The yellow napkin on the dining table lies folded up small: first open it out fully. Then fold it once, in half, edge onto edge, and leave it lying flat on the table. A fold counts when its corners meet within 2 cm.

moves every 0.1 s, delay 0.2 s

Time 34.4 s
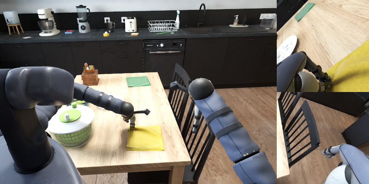C529 R563611391500600500567500574096t515488623i524605624m506606625r490540566l479539560e570597303 L491673461500600501495501400000t515462626i523452625m508450626r490460561l479460555e414597442

L502486498l500499498
L502483497r500499498l500499498
L503481497r500499499
L502485498r500499499l500499499
Lr500499499
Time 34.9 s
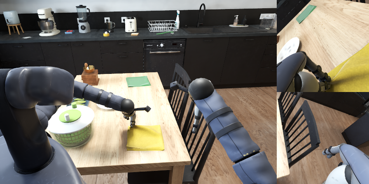C529 R563611391500600500567500574096t515488623i524605624m506606625r490540566l479539560e570597303 L492667461500600501495501400000t515462626i523452625m508450626r490459557l478459552e414594442

Lr499499499
Lr499499499
hold
L500499500r500499500
hold
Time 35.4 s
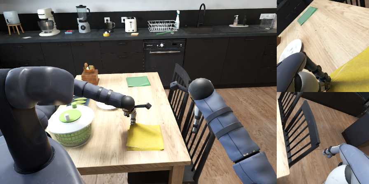C529 R563611391500600500567500574096t515488623i524605624m506606625r490540566l479539560e570597303 L493663460500600501495501400000t515462626i523452625m508450626r490458556l478458551e414593442

hold
L503491497t501483494i498505498m498508496e504492499
L509477493t501485496i499504499m498507497
L513468489t501487496i499503499m498506497
L514466488t501488496i499503499r500500501l501501501
